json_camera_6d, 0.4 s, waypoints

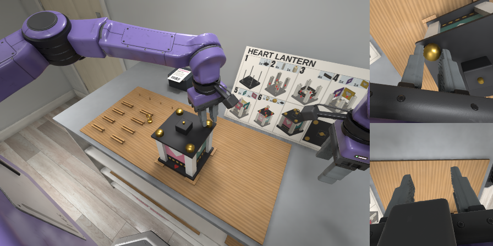R 331 101 419, 5 69 73, -39 68 -62, 56. L 72 -12 550, 13 65 74, -91 38 -17, 24. Base. Camera 580, -5 -69 -73
{"right": {"position": [0.331, 0.101, 0.419], "rotation": [0.921, 0.250, -0.299, -0.386, 0.684, -0.619], "gripper": 0.056}, "left": {"position": [0.072, -0.012, 0.550], "rotation": [0.396, 0.654, -0.644, -0.909, 0.379, -0.175], "gripper": 0.024}, "base": [0.000, 0.000, 0.000]}

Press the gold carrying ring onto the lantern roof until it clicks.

{"right": {"position": [0.331, 0.101, 0.419], "rotation": [0.921, 0.250, -0.299, -0.386, 0.684, -0.619], "gripper": 0.056}, "left": {"position": [0.010, -0.063, 0.559], "rotation": [0.500, 0.607, -0.618, -0.859, 0.439, -0.264], "gripper": 0.024}, "base": [0.000, 0.000, 0.000]}
